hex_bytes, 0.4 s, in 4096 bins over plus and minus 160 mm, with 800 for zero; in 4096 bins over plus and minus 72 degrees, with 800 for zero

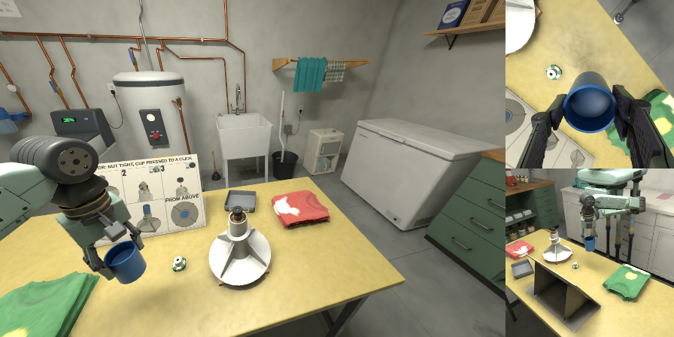R -296 365 226, 0 100 0, -50 0 -87, 58. Base. Camera 1368, 0 52 86, 100 0 0

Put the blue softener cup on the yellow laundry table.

756944A4C8037FF7AD972800800800
